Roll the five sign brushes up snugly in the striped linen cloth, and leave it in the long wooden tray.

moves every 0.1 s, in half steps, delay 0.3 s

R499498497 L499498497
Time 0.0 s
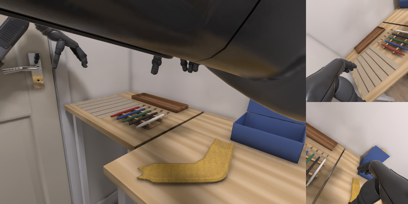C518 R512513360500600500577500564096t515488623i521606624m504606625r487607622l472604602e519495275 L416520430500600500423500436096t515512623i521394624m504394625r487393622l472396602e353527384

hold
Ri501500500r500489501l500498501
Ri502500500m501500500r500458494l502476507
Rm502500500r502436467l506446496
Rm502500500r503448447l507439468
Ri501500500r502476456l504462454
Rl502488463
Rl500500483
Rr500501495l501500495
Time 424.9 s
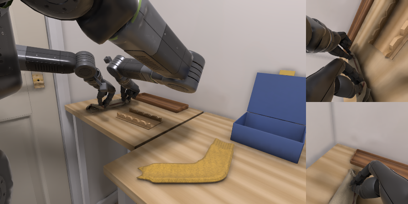C518 R467561454468590530568500573000t514540625i524549625m506551626r490543556l478542551e520515363 L447561430468590530432500427000t515464626i524449626m507450627r490458558l478459553e376505362

hold
hold
hold
hold
hold
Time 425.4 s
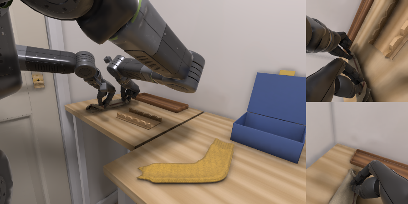C518 R467561454468590530568500573000t514540625i524549625m506551626r490543556l478542551e520515363 L447561430468590530432500427000t515464626i524449626m507450627r490458558l478459553e376505362

hold
hold
hold
hold
hold
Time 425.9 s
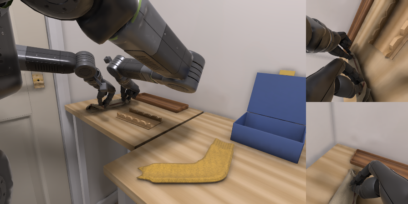C518 R467561454468590530568500573000t514540625i524549625m506551626r490543556l478542551e520515363 L447561430468590530432500427000t515464626i524449626m507450627r490458558l478459553e376505362

hold
L500498496
R500498496 L502498494
R504500493 L505500492
R505502492 L506500490
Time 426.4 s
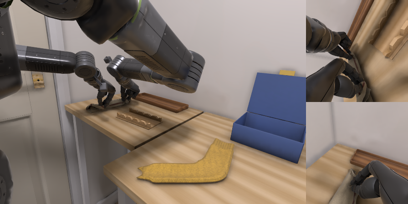C518 R467561454468590530568500573000t514540625i524549625m506551626r490543556l478542551e520515363 L447561430468590530432500427000t515464626i524449626m507450627r490458558l478459553e376505362

R505502492 L510502488
R506502490 L510502488
R506504490 L509504489
R506506490 L506504490
R505504492 L506504490
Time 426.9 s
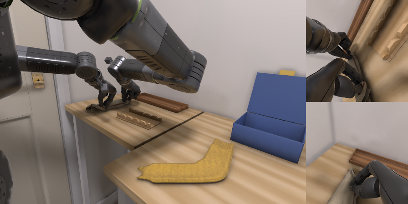C518 R468562453468590530568500573000t514540625i524549625m506551626r490543556l478542551e521515362 L448562429468590530432500426000t515464626i524449626m507450627r490458558l478459553e377505361

R505504492 L506504490
R504504493 L505504492
L502502494
hold
hold
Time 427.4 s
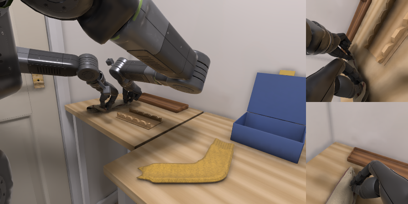C518 R470563451468590530568500573000t514540625i524549625m506551626r490543556l478542551e523515361 L451563427468590530432500427000t515464626i524449626m507450627r490458558l478459553e379506360

hold
R499498497
Re504492500
L498498499
hold
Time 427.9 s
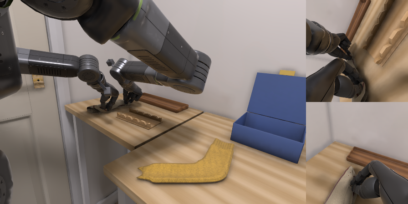C518 R471564451468590530568500573000t514540625i524549625m506551626r490543556l478542551e523515360 L451564426468590530432500427000t515464626i524449626m507450627r490458558l478459553e379506360

hold
hold
hold
hold
hold
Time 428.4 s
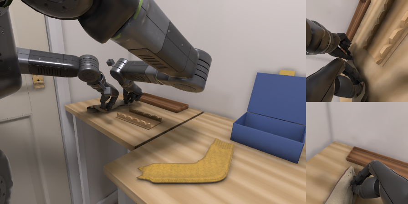C518 R471564451468590530568500573000t514540625i524549625m506551626r490543556l478542551e523514360 L451564427468590530432500427000t515464626i524449626m507450627r490458558l478459553e380506360

hold
hold
hold
hold
hold
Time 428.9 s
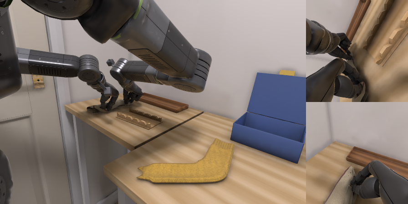C518 R471564451468590530568500573000t514540625i524549625m506551626r490543556l478542551e523514360 L451564427468590530432500427000t515464626i524449626m507450627r490458558l478459553e380506360

hold
hold
hold
hold
hold
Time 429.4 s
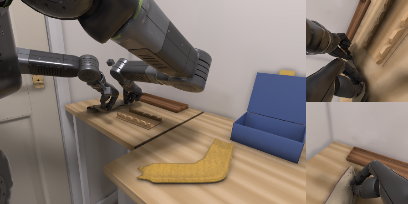C518 R471564451468590530568500573000t514540625i524549625m506551626r490543556l478542551e523514360 L451564427468590530432500427000t515464626i524449626m507450627r490458558l478459553e380506360

hold
hold
hold
hold
hold
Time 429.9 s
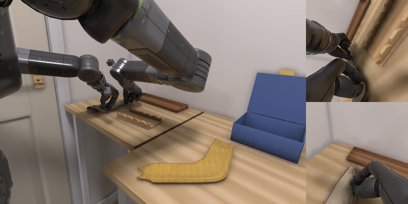C518 R471564451468590530568500573000t514540625i524549625m506551626r490543556l478542551e523514360 L451564427468590530432500427000t515464626i524449626m507450627r490458558l478459553e380506360

hold
hold
hold
hold
hold
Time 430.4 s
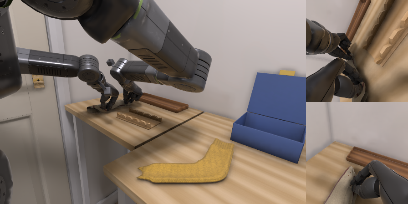C518 R471564451468590530568500573000t514540625i524549625m506551626r490543556l478542551e523514360 L451564427468590530432500427000t515464626i524449626m507450627r490458558l478459553e380506360

hold
hold
hold
hold
hold
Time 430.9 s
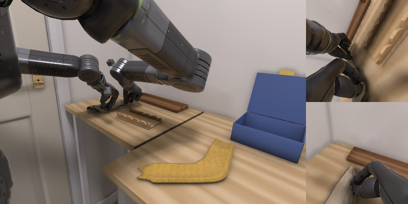C518 R471564451468590530568500573000t514540625i524549625m506551626r490543556l478542551e523514360 L451564427468590530432500427000t515464626i524449626m507450627r490458558l478459553e380506360

hold
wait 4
Rt502516494i498493497m500493496l500500501 L499498497t501488497i499504499m499505497
R501498498t502510497i499497499m500496498r500499502l501499503 Lt501491497i499501499m500502497r500500502l500500502
R504498498t501499499i500508501m500505499r500499505l501498507 L500498493t500499499i500492501m500493498r500501507l501503503
R506498499t501490499i501515500m500513499r500498506l500498504 L499498490t500507499i500487500m500486499l500502506
